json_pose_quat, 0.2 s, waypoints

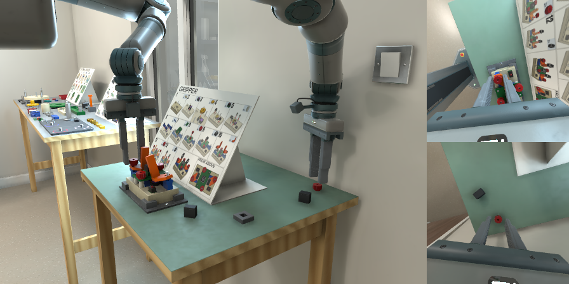R 724 -252 43, 0 0 -100, 39 92 0, 40. L 311 45 90, 0 -1 -100, 99 -13 0, 30. Base. Camera -1 -801 367, 55 80 -25, 83 -56 0
{"right": {"position": [0.724, -0.252, 0.043], "rotation": [0.001, -0.200, -0.980, -0.001], "gripper": 0.040}, "left": {"position": [0.311, 0.045, 0.090], "rotation": [0.001, 0.753, 0.658, -0.003], "gripper": 0.030}, "base": [0.000, 0.000, 0.000]}

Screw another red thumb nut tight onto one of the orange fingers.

{"right": {"position": [0.725, -0.252, 0.043]}, "left": {"position": [0.311, 0.047, 0.090], "rotation": [0.001, 0.533, 0.846, -0.002]}}
